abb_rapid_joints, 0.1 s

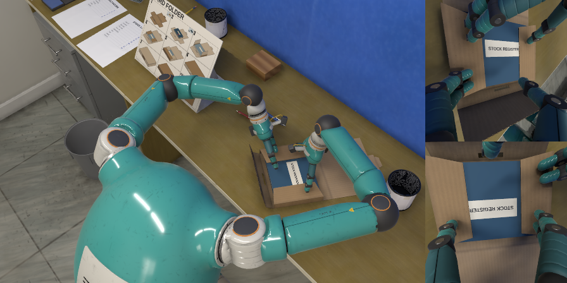R joints 108 72 -75 106 104 -78 11, 497 -162 46, -9 21 -97, 70 71 9, 126, tips 0 -77 145, 12 73 147, -12 74 146. L joints 101 42 -57 101 -87 76 -59, 465 -70 67, -12 -48 -87, -70 -58 42, 79, tips 0 48 146, 12 -48 147, -12 -48 146. Torso joints 330. Base. Camera -272 -508 1302, 43 42 -80, 62 -78 -7
T_ROB_R: MoveAbsJ [108.5,71.9,-74.7,105.7,103.9,-77.6,10.9], vmax, fine, tool0;
T_ROB_R: g_MoveTo 126.1;
T_ROB_R: Set_thumb [0.0,-77.2,144.8];
T_ROB_R: Set_index [11.5,73.5,147.1];
T_ROB_R: Set_middle [-11.5,73.9,146.3];
T_ROB_L: MoveAbsJ [101.2,41.9,-57.2,100.5,-86.8,75.6,-59.2], vmax, fine, tool0;
T_ROB_L: g_MoveTo 79.0;
T_ROB_L: Set_thumb [0.0,48.2,145.7];
T_ROB_L: Set_index [11.5,-48.0,146.9];
T_ROB_L: Set_middle [-11.5,-47.7,146.4];
Set_torso [330.0];
Set_base [0.0,0.0,0.0];

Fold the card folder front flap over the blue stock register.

T_ROB_R: MoveAbsJ [107.4,72.3,-74.5,106.3,103.0,-75.2,10.5], vmax, fine, tool0;
T_ROB_R: g_MoveTo 118.8;
T_ROB_R: Set_thumb [0.0,-64.4,149.9];
T_ROB_R: Set_index [11.5,74.0,146.3];
T_ROB_R: Set_middle [-11.5,74.0,146.2];
T_ROB_L: MoveAbsJ [101.2,41.8,-57.2,100.3,-86.7,75.6,-59.4], vmax, fine, tool0;
T_ROB_L: g_MoveTo 79.7;
T_ROB_L: Set_thumb [0.0,47.6,145.7];
T_ROB_L: Set_index [11.5,-48.5,147.2];
T_ROB_L: Set_middle [-11.5,-48.3,146.8];
Set_base [0.1,0.1,0.0];
